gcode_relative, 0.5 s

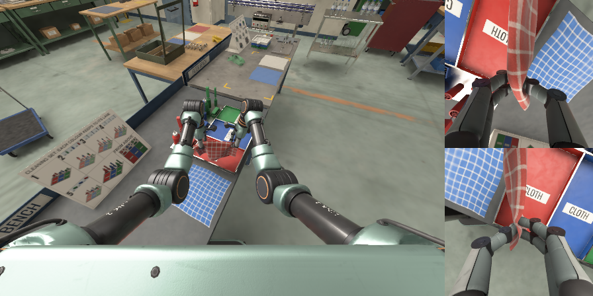R 595 -57 159, -5 26 -97, 100 0 -5, 0, tips 0 -8 144, 12 6 145, -12 7 145. L 594 101 148, -6 -5 -100, -100 -1 6, 0, tips 0 8 145, 12 -7 145, -12 -7 146. Base. Head 0 54. Camera 128 0 772, 59 0 -81, 0 -100 0

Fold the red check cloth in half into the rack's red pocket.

T1 G91 G1 X0.6 Y-0.2 Z-0.4
T2 G91 G1 X0.5 Y-0.2 Z-0.3
